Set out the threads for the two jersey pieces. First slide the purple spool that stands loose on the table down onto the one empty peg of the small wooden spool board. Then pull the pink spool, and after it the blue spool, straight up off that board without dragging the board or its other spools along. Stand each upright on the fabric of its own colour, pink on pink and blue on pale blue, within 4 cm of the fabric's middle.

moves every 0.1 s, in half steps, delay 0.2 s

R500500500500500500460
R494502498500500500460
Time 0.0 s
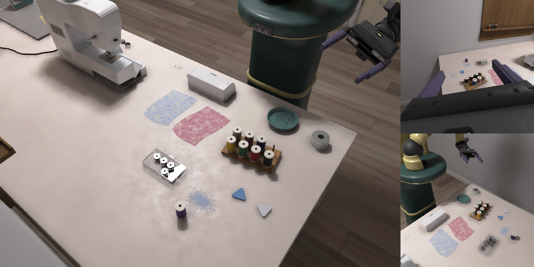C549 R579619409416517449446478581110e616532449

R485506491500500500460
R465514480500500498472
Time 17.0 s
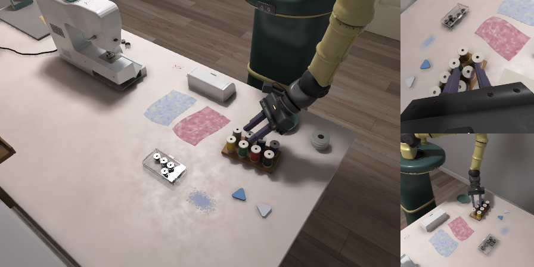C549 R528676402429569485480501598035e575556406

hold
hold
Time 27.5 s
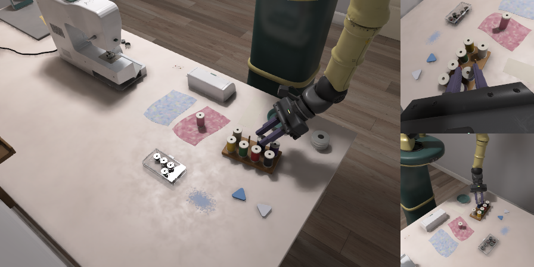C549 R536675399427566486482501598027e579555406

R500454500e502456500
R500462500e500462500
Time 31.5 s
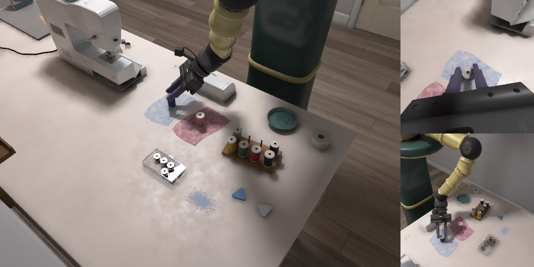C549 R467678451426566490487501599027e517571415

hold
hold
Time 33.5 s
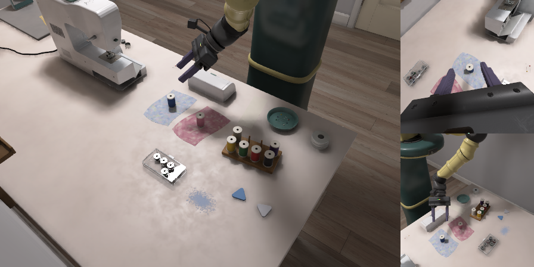C549 R478657453426566490487501599060e524554410

hold
hold
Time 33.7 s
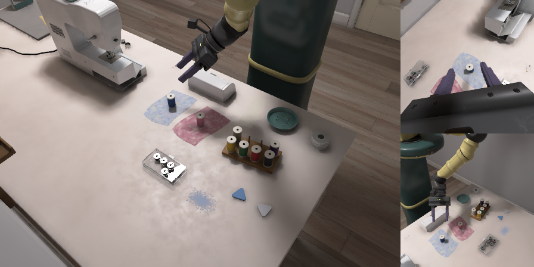C549 R478657453426566490487501599060e524554410

done
